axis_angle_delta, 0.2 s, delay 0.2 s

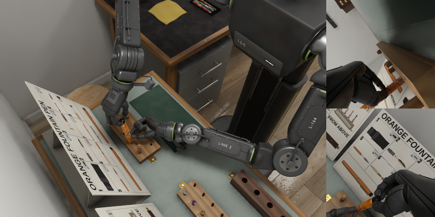R 579 -112 175, -13 5 -99, 98 15 -12, 9, tips 12 29 104, 20 51 105, 5 52 105, -8 33 50, -18 34 45. L 556 -102 69, 96 -25 -14, 26 97 0, 0, tips 13 -35 103, 14 -47 105, 5 -37 58, -8 -34 52, -18 -34 47. Base. Camera 791 344 917, -37 -45 -81, -78 63 0

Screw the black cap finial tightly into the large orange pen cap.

right position: 0.2 0.1 0.0; rotation: 0.11 -0.11 0.99 9.8; gripper: 1.4; thumb: 0.1 -0.4 0.0; index: 0.0 0.3 0.0; middle: 0.0 0.1 0.0; ring: 0.0 0.0 0.1; little: 0.0 0.0 0.1
left position: 0.4 0.1 -0.1; rotation: 0.39 0.25 0.89 0.2; thumb: 0.1 -0.4 -0.1; index: 0.1 0.6 -0.2; middle: 0.0 0.0 -0.1; little: 0.0 0.0 0.0
